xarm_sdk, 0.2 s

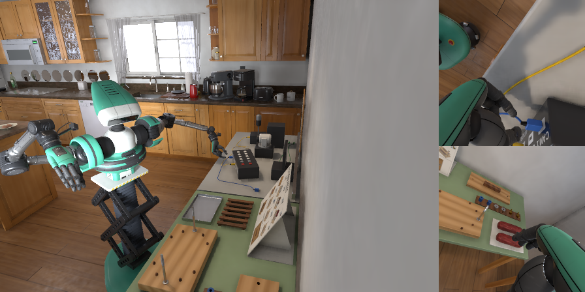R 407 -435 420, 0 0 -100, 100 0 0, 96, tips 15 -12 123, 21 106 124, 4 106 125, -13 107 122, -28 104 102. L 270 686 57, 95 -4 -31, 31 33 89, 6, tips 11 -32 124, 15 -62 125, 6 -44 64, -10 -43 57, -22 -41 52. Base. Camera 1371 -801 899, -57 73 -38, 80 60 -3
right.set_servo_cartesian([407.4, -434.7, 419.8, 179.9, 0.0, 90.0])
right.set_gripper_position(850)
right.move_thumb(15.0, -12.0, 123.1)
right.move_index(21.1, 105.6, 124.2)
right.move_middle(4.0, 106.2, 125.3)
right.move_ring(-12.5, 106.7, 121.6)
right.move_little(-28.2, 104.4, 102.2)
left.set_servo_cartesian([270.1, 686.4, 57.5, 109.2, 18.9, 94.2])
left.set_gripper_position(54)
left.move_thumb(11.5, -31.9, 123.9)
left.move_index(15.3, -61.9, 125.3)
left.move_middle(6.5, -44.2, 63.8)
left.move_ring(-10.0, -42.7, 57.0)
left.move_little(-22.0, -41.4, 51.6)
base.move(0.0, 0.0, 0.0)

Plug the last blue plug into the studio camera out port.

right.set_servo_cartesian([407.5, -435.3, 419.5, 179.9, 0.0, 90.0])
left.set_servo_cartesian([269.3, 656.5, 78.0, 117.3, 14.3, 89.0])
left.set_gripper_position(96)
left.move_thumb(14.5, -27.9, 123.9)
left.move_index(14.8, -65.4, 124.7)
left.move_middle(6.5, -42.2, 68.9)
left.move_ring(-10.0, -40.7, 63.0)
left.move_little(-21.0, -39.4, 57.6)
base.move(0.1, 0.2, 0.0)
